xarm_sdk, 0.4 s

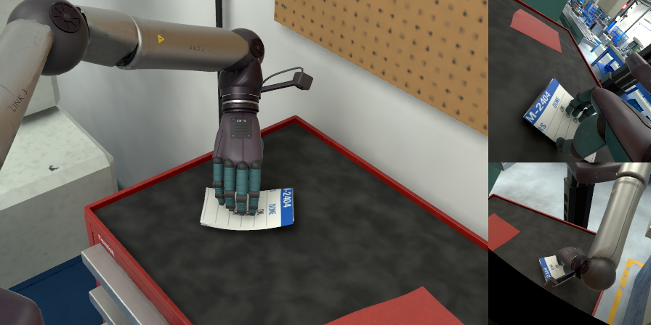R 513 -287 19, -11 -3 -99, -99 -11 12, 47, tips 15 17 125, 21 78 126, 4 79 125, -13 74 122, -28 75 109. Camera -317 -375 720, 79 9 -60, 13 -99 1
arm.set_servo_cartesian([513.2, -286.6, 18.7, 173.3, -0.8, -83.7])
arm.set_gripper_position(415)
arm.move_thumb(15.1, 16.8, 124.5)
arm.move_index(20.7, 78.2, 125.8)
arm.move_middle(4.0, 79.0, 125.4)
arm.move_ring(-12.7, 73.6, 121.8)
arm.move_little(-27.9, 75.4, 109.4)

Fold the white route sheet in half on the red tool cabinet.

arm.set_servo_cartesian([517.5, -285.7, 17.4, 170.9, -0.7, -83.6])
arm.set_gripper_position(393)
arm.move_thumb(15.2, 18.4, 124.4)
arm.move_index(20.7, 78.0, 125.8)
arm.move_middle(4.3, 78.0, 125.3)
arm.move_ring(-12.7, 73.0, 121.8)
arm.move_little(-27.9, 74.4, 109.4)
